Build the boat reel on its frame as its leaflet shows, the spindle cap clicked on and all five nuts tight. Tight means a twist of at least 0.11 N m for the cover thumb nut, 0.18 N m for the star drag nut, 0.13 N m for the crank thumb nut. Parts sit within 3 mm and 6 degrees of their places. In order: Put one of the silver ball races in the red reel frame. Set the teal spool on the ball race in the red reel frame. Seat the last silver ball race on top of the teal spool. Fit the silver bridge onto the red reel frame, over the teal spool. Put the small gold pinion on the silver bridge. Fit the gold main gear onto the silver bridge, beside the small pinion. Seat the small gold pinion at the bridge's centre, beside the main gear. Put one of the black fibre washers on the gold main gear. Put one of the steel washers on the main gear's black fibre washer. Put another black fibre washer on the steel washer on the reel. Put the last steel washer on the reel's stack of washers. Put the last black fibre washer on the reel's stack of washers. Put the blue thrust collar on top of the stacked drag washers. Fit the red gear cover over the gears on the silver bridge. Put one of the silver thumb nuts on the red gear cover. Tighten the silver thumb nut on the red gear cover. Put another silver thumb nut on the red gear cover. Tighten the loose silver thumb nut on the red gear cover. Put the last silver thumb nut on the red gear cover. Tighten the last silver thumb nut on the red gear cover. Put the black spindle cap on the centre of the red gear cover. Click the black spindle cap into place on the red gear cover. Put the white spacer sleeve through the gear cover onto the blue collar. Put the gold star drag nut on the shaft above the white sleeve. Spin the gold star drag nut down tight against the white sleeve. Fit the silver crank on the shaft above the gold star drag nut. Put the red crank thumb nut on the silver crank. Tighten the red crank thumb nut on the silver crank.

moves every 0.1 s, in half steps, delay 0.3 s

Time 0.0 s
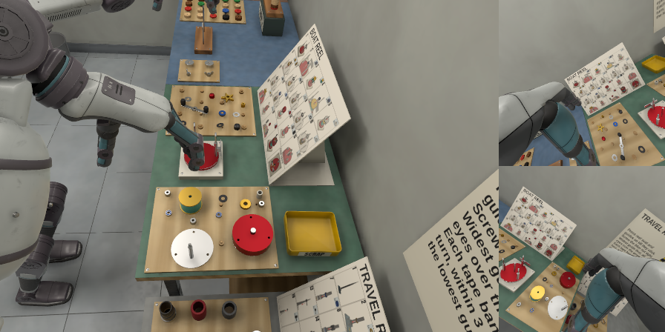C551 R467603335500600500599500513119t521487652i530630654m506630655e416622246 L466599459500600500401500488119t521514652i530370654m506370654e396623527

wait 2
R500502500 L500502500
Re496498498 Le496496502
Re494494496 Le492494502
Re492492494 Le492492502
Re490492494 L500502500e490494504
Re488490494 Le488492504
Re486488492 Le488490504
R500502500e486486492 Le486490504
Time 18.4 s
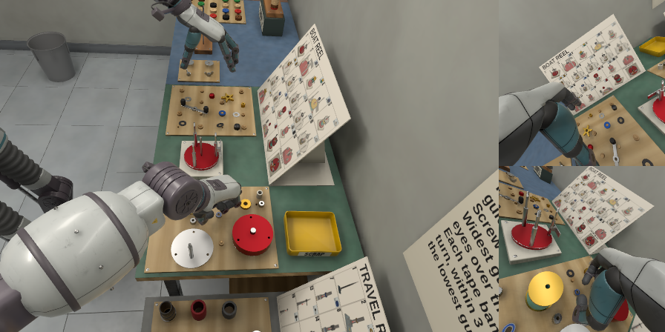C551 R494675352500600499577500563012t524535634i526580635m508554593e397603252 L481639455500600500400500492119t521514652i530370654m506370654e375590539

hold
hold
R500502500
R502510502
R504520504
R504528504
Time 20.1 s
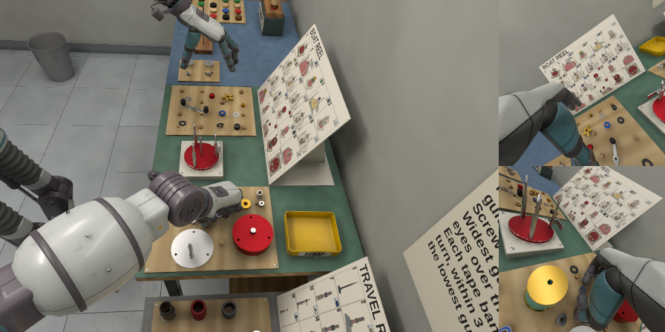C551 R496682352500600500578500563010t524537633i526579634m508554593e397606255 L481639455500600500400500492119t521514652i530370654m506370654e375590539

Rt500502500
Rt500502500i501496501
Rt500503500i501496501
Rt500499500i500500501
R498502500t500502499i500499499m500500498
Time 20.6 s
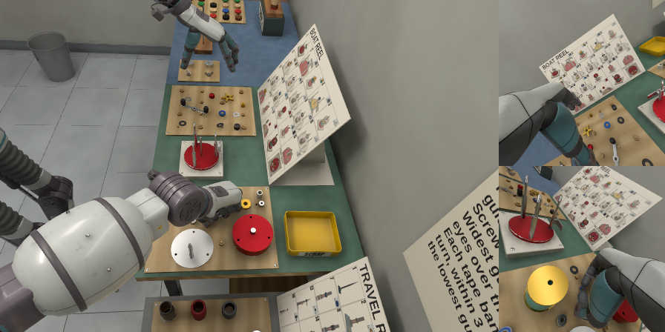C551 R496682353500600500578500563002t524542633i527574634m508554593e397606255 L481639455500600500400500492119t521514652i530370654m506370654e375590539

Rm500499496
R498502500500500500500t500504499i500497499
Rm500500496
R500502500m500500496
Rm500500496
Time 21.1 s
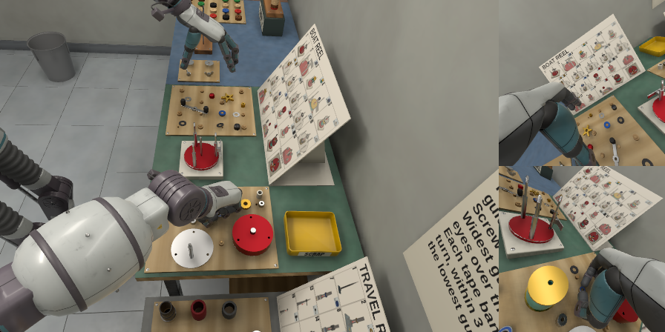C551 R495682353500600500578500563001t524542633i527573634m508554591e397606255 L481639455500600500400500492119t521514652i530370654m506370654e375590539

Rm500500496
hold
hold
R500492500m500501499
R500478502
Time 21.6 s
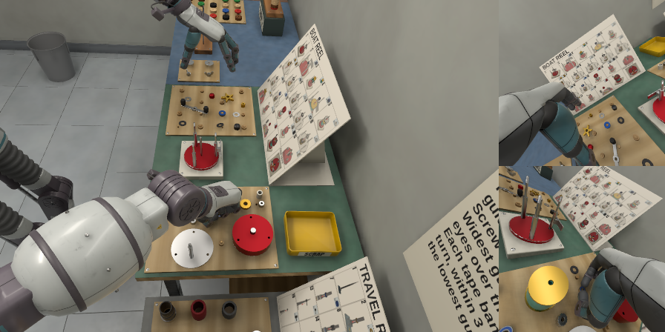C551 R495682353500600500578500563000t524543633i527572635m508554585e397606255 L481639455500600500400500492119t521514652i530370654m506370654e375590539

R496464514500492500500
R490456526500482500500t501504498i501496498m500501498
R486454542500474500500
R484456552500468502500m500501497
R482456556500466502500
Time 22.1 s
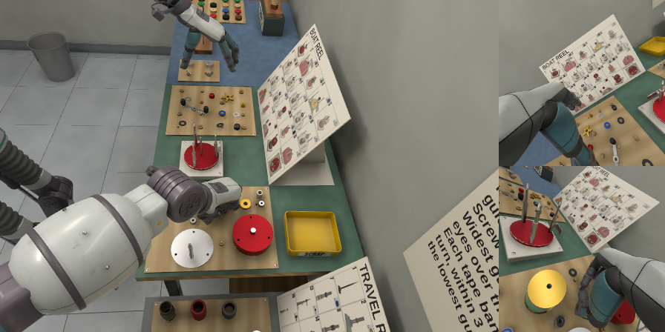C551 R495678354500600500576500565000t524543633i527572635m508555583e398605254 L481639455500600500400500492119t521514652i530370654m506370654e375590539

R482454558500466502500
R480456558500464502500
R482454556500464502500
R482454556502466502500
R482456558502466502500e540484528
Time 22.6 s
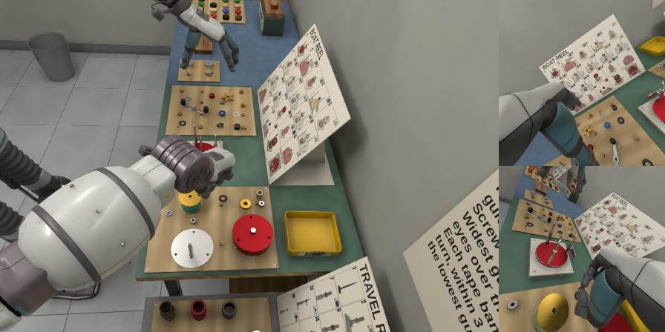C551 R491666367501600500555500583001t524543633i527572635m508556579e405601257 L481639455500600500400500492119t521514652i530370654m506370654e375590539

R480458556500464502500
R482458558500464502500
R481468562500466502500
R479482564500466502500
R481492560500468500500
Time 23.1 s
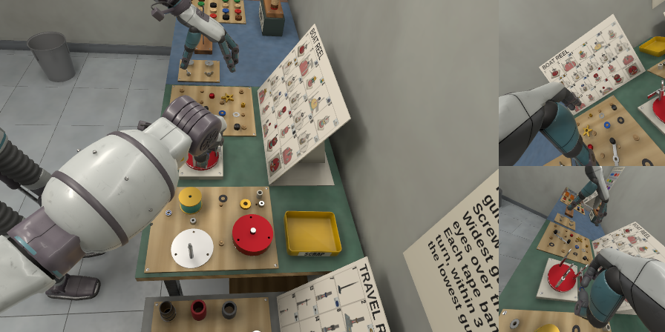C551 R485654382501600500525500597001t524543633i527572635m508556579e415597264 L481639455500600500400500492119t521514652i530370654m506370654e375590539

R484500550500474500500
R490506532500484502500
R496510514
R500508504
R498502502500500500500
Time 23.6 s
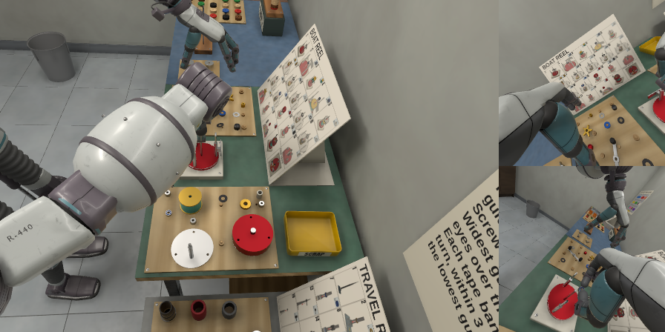C551 R481649396501600500498500600001t524543633i527572635m508556579e424598276 L481639455500600500400500492119t521514652i530370654m506370654e375590539

hold
R500500500
hold
hold
R500504498
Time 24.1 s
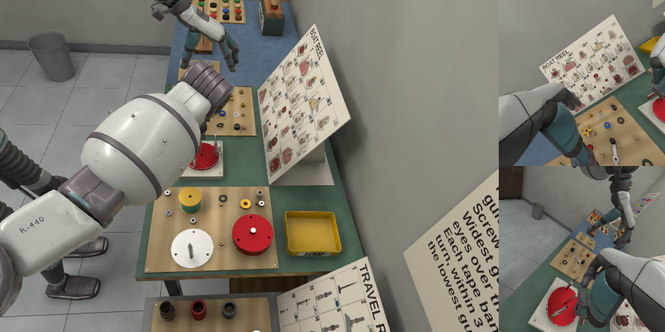C551 R480651399500600500493500600001t524543633i527572635m508556579e425598279 L481639455500600500400500492119t521514652i530370654m506370654e375590539

R502512498
R502522498
R500526500
R500526500
R500524500
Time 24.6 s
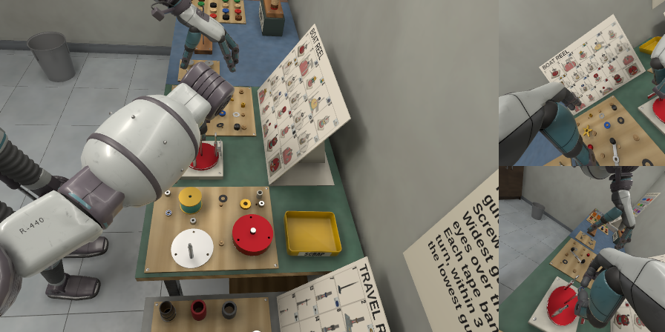C551 R480652399500600500493500600001t524543633i527572635m508556579e425599279 L481639455500600500400500492119t521514652i530370654m506370654e375590539

R500520498
R500514498
R498508500
hold
hold
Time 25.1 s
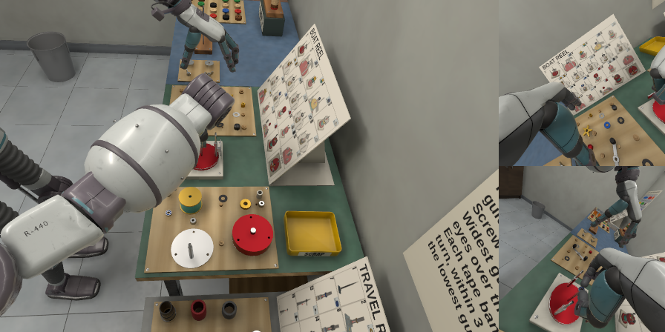C551 R480658399500600500493500600001t524543633i527572635m508556579e423602279 L481639455500600500400500492119t521514652i530370654m506370654e375590539

R498512500
R498526498
R498540498
R500548500e494512504
R500548500
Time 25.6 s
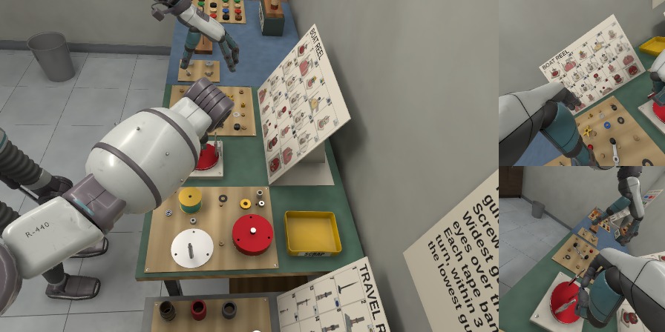C551 R480661399500600500493500600001t524543633i527572635m508556579e423602280 L481639455500600500400500492119t521514652i530370654m506370654e375590539

R500538500
R498528498
R498520498t501503499
R498514498
hold
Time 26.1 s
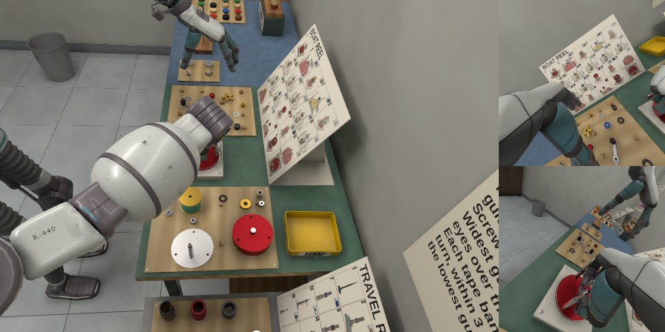C551 R480671399499600500494500600001t524543633i527572635m508556579e422606281 L481639455500600500400500492119t521514652i530370654m506370654e375590539

Rm500500499
R496506498
Ri500497499
Rt500501500i500499500m500500501
Rt500499500i500501500m500500501
hold
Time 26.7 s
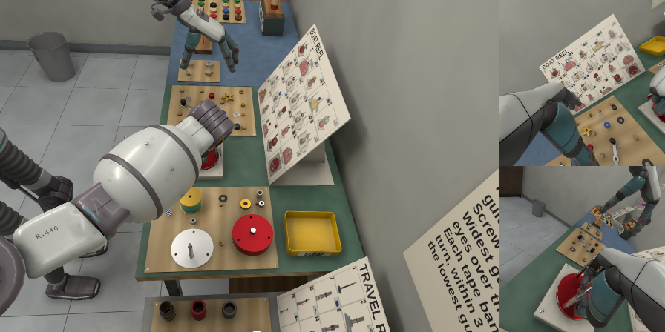C551 R480673399498600500494500600001t525543633i527572635m508556579e421607282 L481639455500600500400500492119t521514652i530370654m506370654e375590539

Rt500498500i500502500
Rt500498500
Rt501496500i500503500
Ri500503500
Rt501497500i500503500
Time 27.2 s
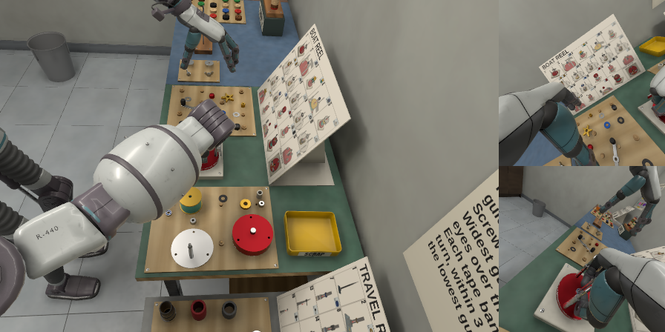C551 R480673399498600500494500600003t524542633i527574635m508556579e422607282 L481639455500600500400500492119t521514652i530370654m506370654e375590539

Rt500498500
R496502500
R496492500
R496478500
R496454500
R500436500t500501500i499500499
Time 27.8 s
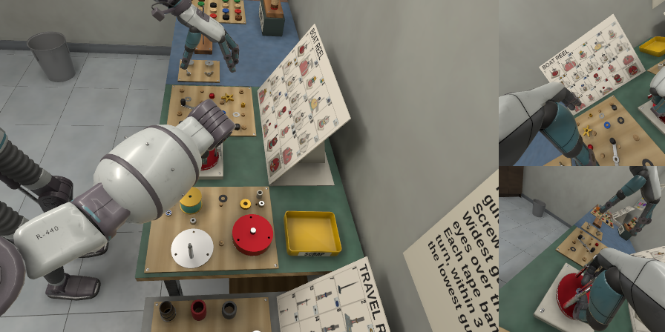C551 R480673399498600500494500600009t525538633i527577635m508556579e422607282 L481639455500600500400500492119t521514652i530370654m506370654e375590539

R502428500m500499503
R500430496i499500500m500498508
R502434480500510500500i500500501m500498509
R504438460500520500500t499501500m500499509e490466452
R503444440500528500500
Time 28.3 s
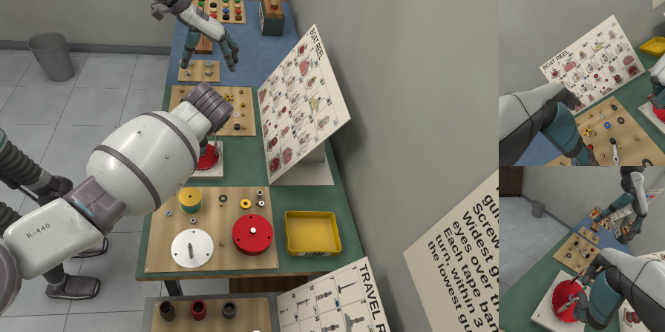C551 R480661399500600500493500600008t525538633i526577634m508556580e423602280 L481639455500600500400500492119t521514652i530370654m506370654e375590539

R505446428502534500500m500501504
R505450426502536502500
R505452430500534502500
R505458440500530500500
R504468452500524500500
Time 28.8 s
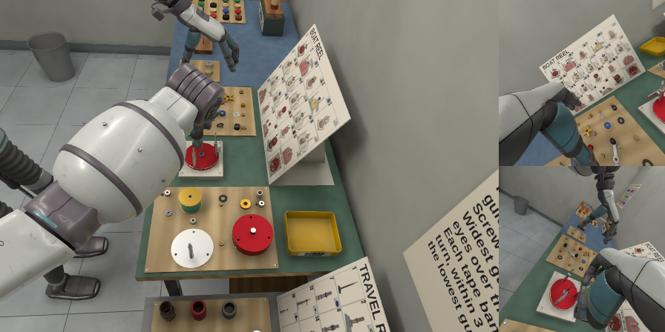C551 R481644387501600500513500599006t524539633i526578635m508554591e419594267 L481639455500600500400500492119t521514652i530370654m506370654e375590539

R502478466500516500500
R502486478500510500500
hold
hold
hold
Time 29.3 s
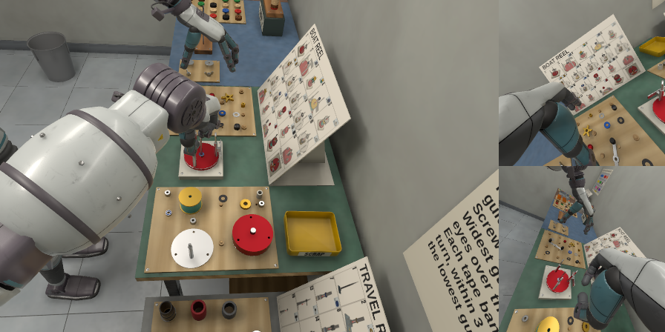C551 R482634373500600500537500593007t524539633i526578635m508555593e411588254 L481639455500600500400500492119t521514652i530370654m506370654e375590539

hold
hold
Rt500496506i498505507
Rt500483516i496521517
Rt502462520i496540518
R500500500t500459514i498540510
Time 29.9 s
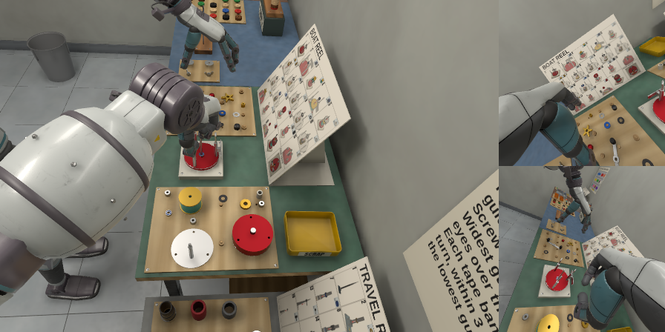C551 R482634371500600500539500592007t524539633i526578635m508555593e410588253 L481639455500600500400500492119t521514652i530370654m506370654e375590539

Rt498467504i499530500
Rt497481498
hold
Rt499495499
hold
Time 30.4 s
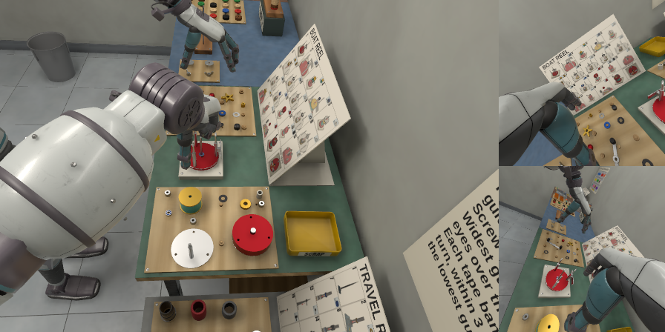C551 R482634371500600500539500592073t524496654i522624654m508555593e410588253 L481639455500600500400500492119t521514652i530370654m506370654e375590539

hold
R500506498500510500500t500509501i500490502
R498512494500520500500t500512501i500486502
R496516492500530500500t499512501i500485502
R494516492500534500500t499509500i500488500e484504488
R494520492500536500500t500506500i500495500
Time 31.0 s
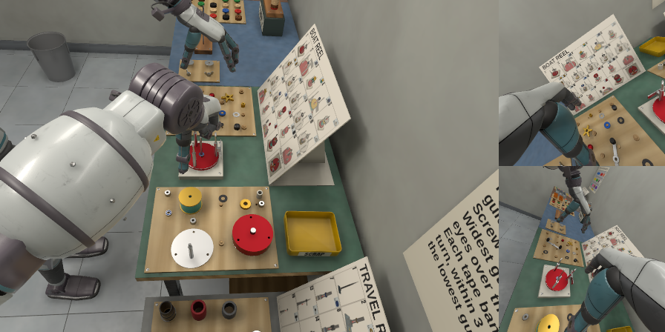C551 R482634371500600500541500591083t522488652i521627653m508555593e410588253 L481639455500600500400500492119t521514652i530370654m506370654e375590539

R494522492500536498500t500506500i500496500
R494522492500538498500t500506500i500498500
R494520492500538498500t500508501i500492501m500500499
R496520492500536500500t500501500i500499500m500500501
R494522492498536500500t500504500i500497500m500499500
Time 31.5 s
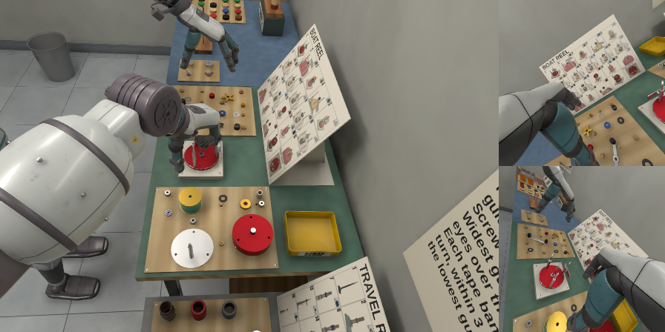C551 R481639369500600500567500574059t521503653i521610655m508555593e405591251 L481639455500600500400500492119t521514652i530370654m506370654e375590539

R494522490498536500500t500499499i500503499m500500501
R494522492498536498500
R494522492498538498500t500499500
R494522492500538500500i500501500
R494522492500536500500e498524518
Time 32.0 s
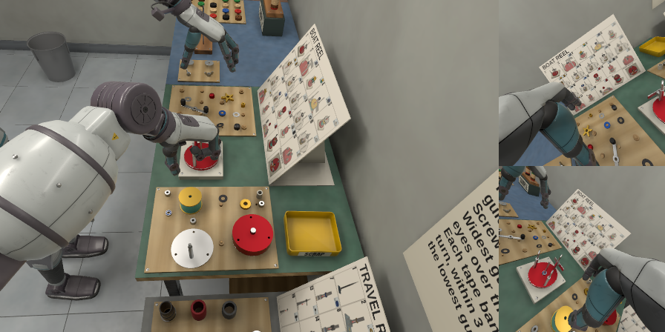C551 R480644367500600501588500547050t521509653i521606655m508554593e402597252 L481639455500600500400500492119t521514652i530370654m506370654e375590539

R494522492498536500500
R494520494498536500500
R496522494498536500500
R496522492498536500500
R494522492498538500500
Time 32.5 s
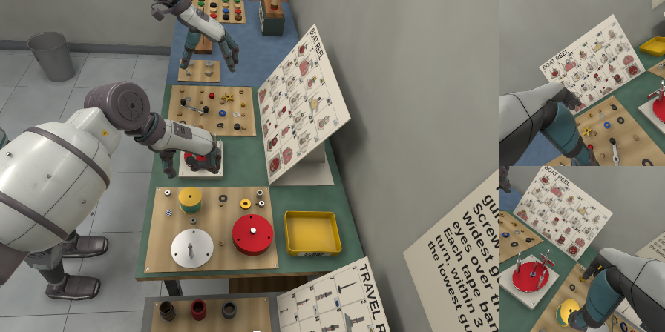C551 R479650364500600501599500515053t521508653i521608654m508555593e400605256 L481639455500600500400500492119t521514652i530370654m506370654e375590539

R494520492498538500500
R494522492496536500500
R496522492496536500500e504526532
R494522492498538500500e504526534
R494522494498536500500e502528536
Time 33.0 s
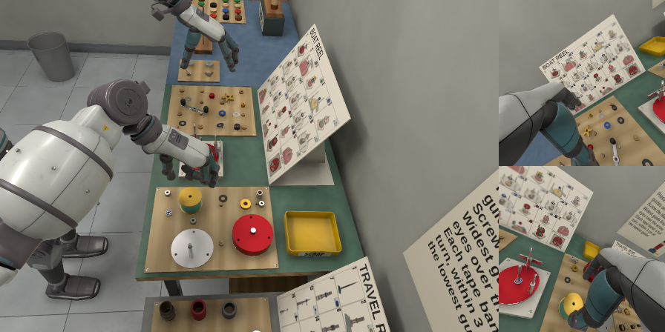C551 R477655362500600501598500480053t521508653i521608654m508555593e399614263 L481639455500600500400500492119t521514652i530370654m506370654e375590539

R494522494498534500500e500528536
R496516494498528500500
R498512496498520502500
hold
R500502500
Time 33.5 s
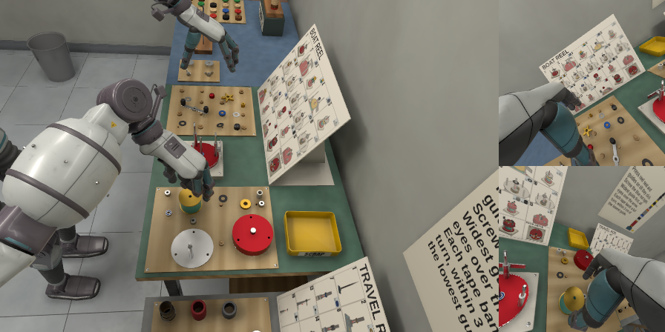C551 R476661360501600501586500449053t521508653i521608654m508555593e399621271 L481639455500600500400500492119t521514652i530370654m506370654e375590539

hold
hold
R500510500
R502518500500502500500
R502524500
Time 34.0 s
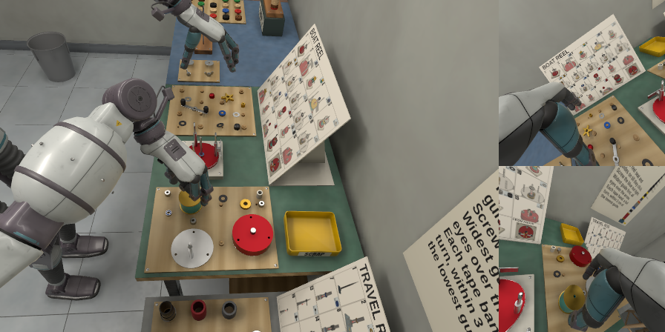C551 R476662359500600500581500442053t521508653i521608654m508555593e399623274 L481639455500600500400500492119t521514652i530370654m506370654e375590539

R502524500
R500526500
R500528500
R500522500
R500516500
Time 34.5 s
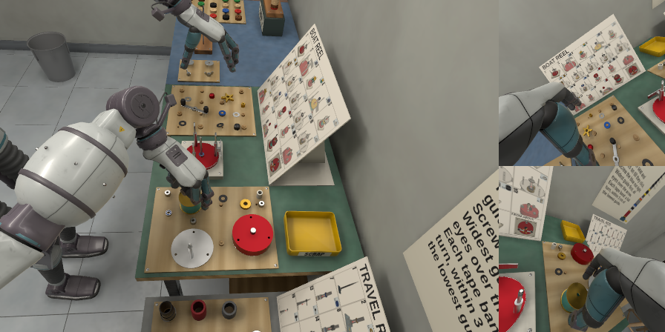C551 R476668359500600500581500441053t521508653i521608654m508555593e398624275 L481639455500600500400500492119t521514652i530370654m506370654e375590539

R500508500
hold
hold
Rt500504500i500496500
Rt500505500i500494500
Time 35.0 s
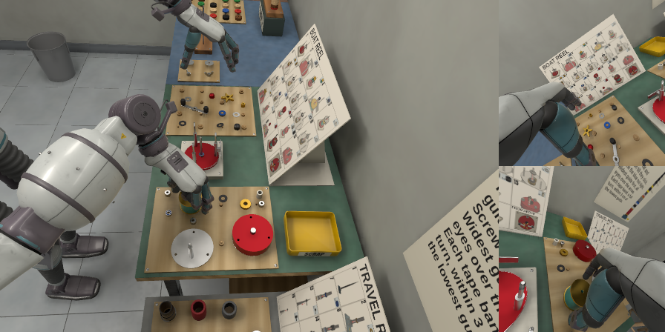C551 R476672359500600500581500441053t521508653i521608654m508555593e396626275 L481639455500600500400500492119t521514652i530370654m506370654e375590539

Rt500505500
Rt500505500i500494500
Rt500504500i500495500
Rt500504500i500495500
Rt500504500i500495500
Rt500504500i500495500
Rt500504500i500495500
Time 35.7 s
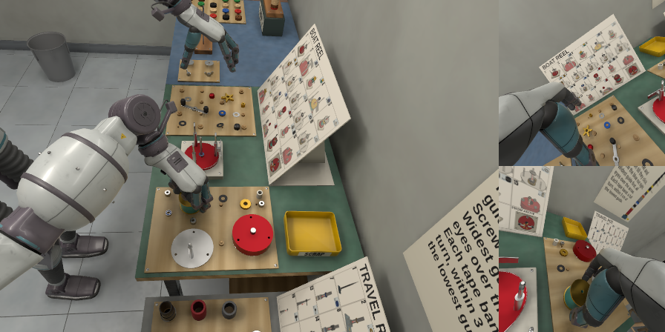C551 R476672359500600500581500441042t521515653i521600654m508555593e396626275 L481639455500600500400500492119t521514652i530370654m506370654e375590539

Rt500504500i501495500
Rt500504500i501495500
Rt500499500i500495500
Rt500503500i500497500m500500499
Rt501508499i501493499m500500496
Rt501515498i501488498
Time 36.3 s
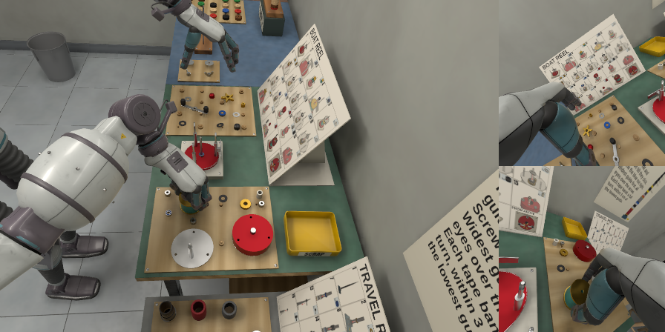C551 R476672359500600500581500441032t521520653i522592655m509555593e396626275 L481639455500600500400500492119t521514652i530370654m506370654e375590539

Rm500500496
Rt501515498i502486498m500500496
Rt501515498i502485497m500500496
Rm500500496
Rm500500496
hold
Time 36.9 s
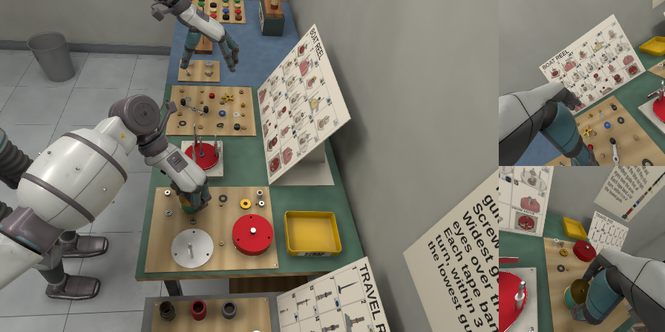C551 R476672359500600500581500441030t522522653i522590655m509555588e396626275 L481639455500600500400500492119t521514652i530370654m506370654e375590539

R500492500m500500496e506494496 L498498506
R500480500e510490494 L494496518
R500464504m500500497 L486490536
R500452514m500501498 L478484558
R502436530 L477482568500502502500
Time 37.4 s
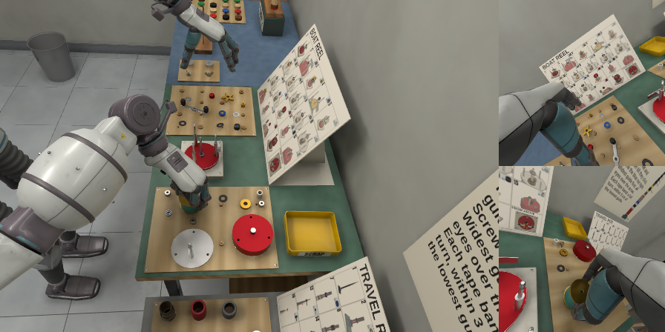C551 R476672359500600500581500441030t522522653i522590654m509555582e396625275 L481639456500600500400500492119t521514652i530370654m506370654e375590539

R502422548 L479484566
R502424550e546492544 L484490548
R504440542e542490536 L492494528
R504454532500500500500e546472520 L496498512
R502456532e570432499 L498496506
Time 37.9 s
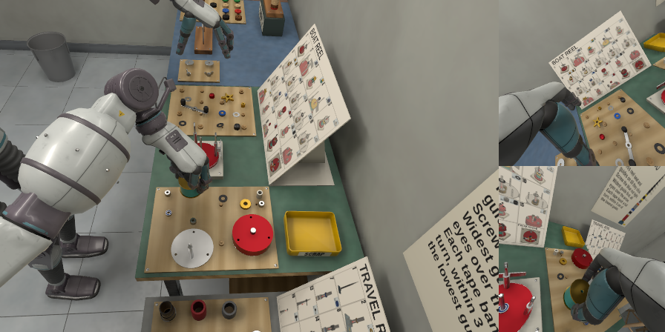C551 R476657365500600500581500441030t522522653i522590654m509556579e402624280 L476636469500600500400500494119t521514652i530370654m506370654e365582547

R504450530e592392487 L498496504
R504448532e594378491 L498500504
R504446536e586384505
R504438540e578388517
R504428548e574384529
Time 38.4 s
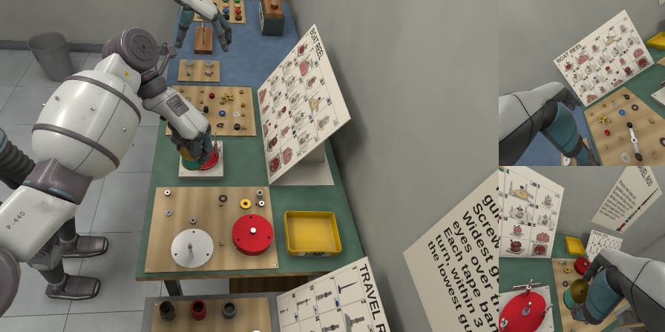C551 R477643374501600500581499441030t522522653i522590654m509556579e419610283 L475634474500600500400500494119t521514652i530370654m506370654e361579549

R504424556e572382541
R505450572e567396559
R505494582e557416574
R507542560e538432558
R504574524e522444530
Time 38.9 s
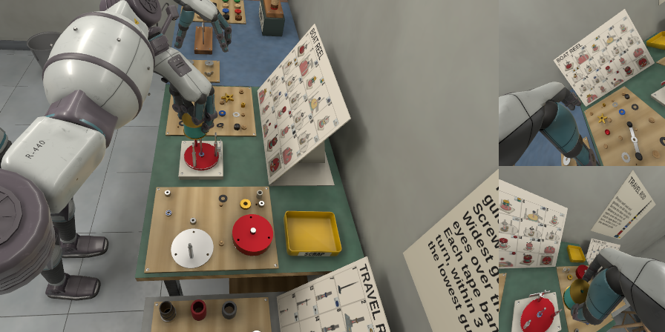C551 R478627386502600499581498441030t522522653i522590654m509556579e440580289 L475634474499600500400499493119t521514652i530370654m506370654e361578549

R500582498e512464512
R498566494e504494506
R500542496e498510500 L500496498
R500528500e496514498
R500514502e498506498
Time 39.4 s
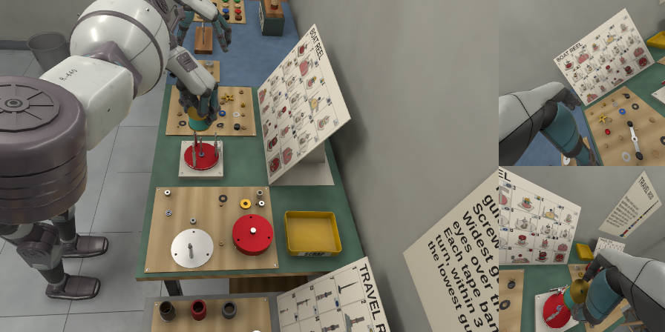C551 R479638398500600499581499441030t522522653i522590654m509556579e449564302 L474635474499600500400499493119t521514652i530370654m506370654e361579549

hold
hold
hold
R500504498
R500508500
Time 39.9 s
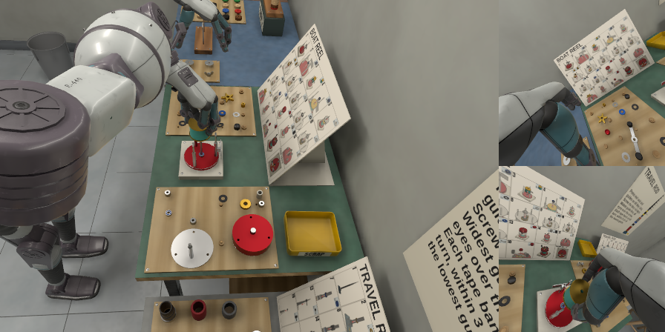C551 R479645398500600499581499441030t522522653i522590654m509556579e449566302 L474634474499600500400499493119t521514652i530370654m506370654e361579549

R500514500
R500516500
R500516500
R500510500
R498506500
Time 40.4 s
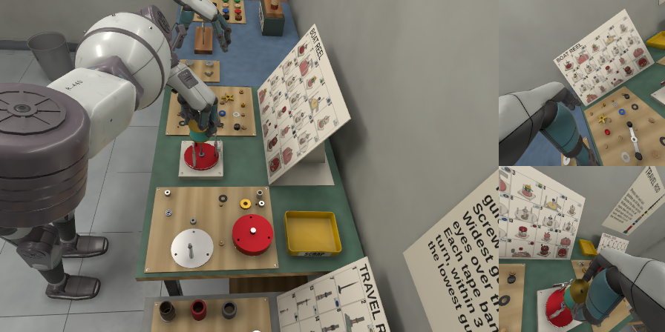C551 R479647397500600499581499441030t522522653i522590654m509556579e448567302 L474634474499600500400499493119t521514652i530370654m506370654e361579549

hold
hold
R500512500
R500528500
R498542500e498518506
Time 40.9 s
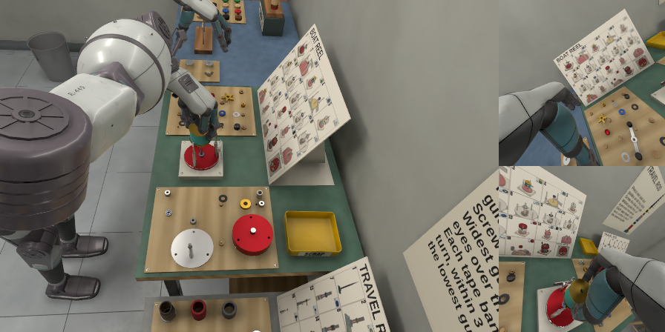C551 R479649397500600499581499441030t522522653i522590654m509556579e448568302 L474635474499600500400499494119t521514652i530370654m506370654e361579549

R500548502e498520508
R500550502e496522506
R500542500e494522506
R500528500e496514504
R498522500
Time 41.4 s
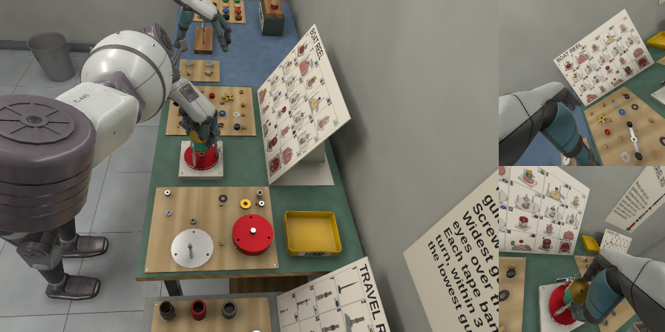C551 R479657397500600499581499441030t521523653i522590654m509556579e448572304 L474635474499600500400499493119t521514652i530370654m506370654e361579549

hold
R500504502
hold
hold
Rt501511498i501489498
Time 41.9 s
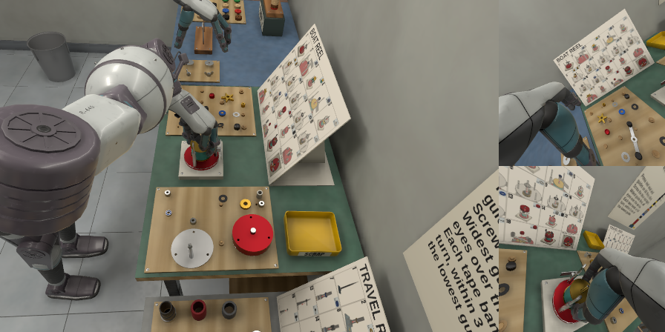C551 R479665397500600499581499441030t521523653i522590654m509556579e447576305 L474635474499600500400499493119t521514652i530370654m506370654e361579549

Rt500504500i500496500
Rt500499500i500501500
hold
Rt500499500
Rt500499500i500500499
Rt500497500i500502500
Rt501493500i500507500m500499504
Rt501492500i500511500m500500507
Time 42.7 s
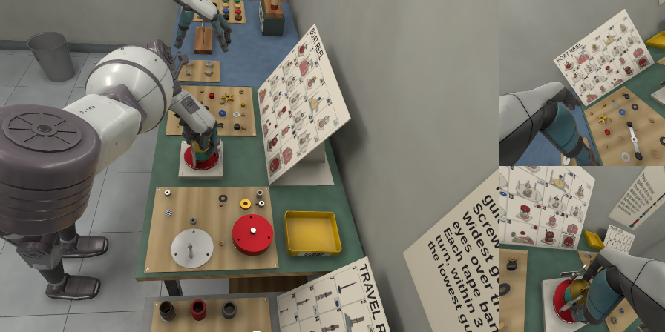C551 R479665398500600499581499441033t521521653i522593655m509556579e447576305 L474634474499600500400499493119t521514652i530370654m506370654e361579549

Rt501495500i500508500m500500507
Ri500503500m500500508
Rm500499506
R500498498m500499506
R500488498
R500474500
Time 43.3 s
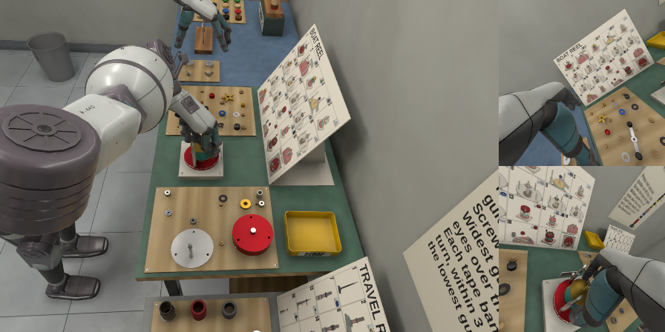C551 R479665398500600500581499441045t522513653i522603654m509555587e447576305 L474634474499600500400499493119t521514652i530370654m506370654e361579549

R500454500
R500438500e508466492
R502430496e508458488
R502432486500498500500e504458478
R502442458500492502500e492458446
